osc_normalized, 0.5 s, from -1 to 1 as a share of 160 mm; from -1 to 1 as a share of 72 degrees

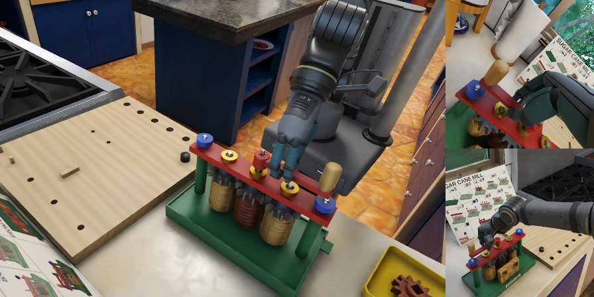R 510 141 183, 3 9 -100, 100 9 4, 10, tips 13 26 104, 18 49 105, 3 50 105. Base. Camera 846 267 471, -63 -48 -61, -67 74 11

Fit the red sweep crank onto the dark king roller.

[0.002, 0.002, -0.012, 0.021, 0.002, 0.000, 1.00, 0.000, 0.000, 0.000, 0.000, 0.000, 0.000, 0.000, 0.000, 0.000, 0.000, 0.000, 0.000]
